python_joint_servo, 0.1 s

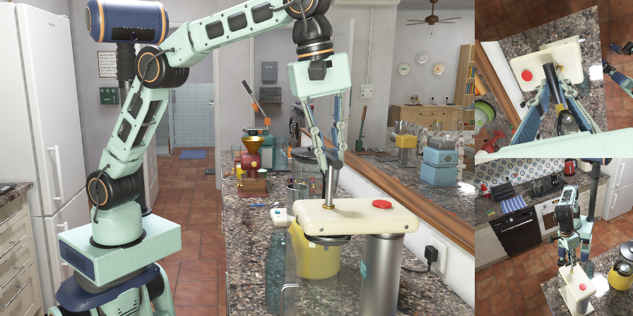R joints -11 27 -1 51 7 94 56, 585 135 1345, 13 14 -98, -70 -69 -19, 18. Torso joints 430. Camera 909 -486 1504, -65 72 -23, 74 67 -1
arm.servo_j([-0.188, 0.468, -0.011, 0.884, 0.120, 1.633, 0.982])
arm.gripper.move(0.018)
torso.move(0.430)

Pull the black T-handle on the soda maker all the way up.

arm.gripper.move(0.034)
